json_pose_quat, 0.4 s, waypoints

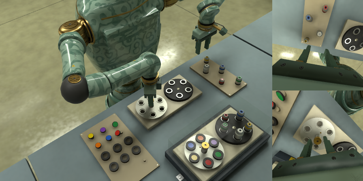R 367 -90 930, -1 -1 -100, -79 62 0, 38. L 317 261 985, -1 0 -100, 0 -100 0, 47. Camera 936 -494 1764, -58 34 -74, 58 81 -8
{"right": {"position": [0.367, -0.090, 0.930], "rotation": [0.004, 0.438, -0.899, 0.002], "gripper": 0.038}, "left": {"position": [0.317, 0.261, 0.985], "rotation": [0.000, -1.000, 0.000, 0.003], "gripper": 0.047}}

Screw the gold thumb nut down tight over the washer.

{"right": {"position": [0.368, -0.090, 0.929], "rotation": [0.003, 0.645, -0.764, 0.003]}, "left": {"rotation": [-0.001, -1.000, -0.006, 0.001]}}
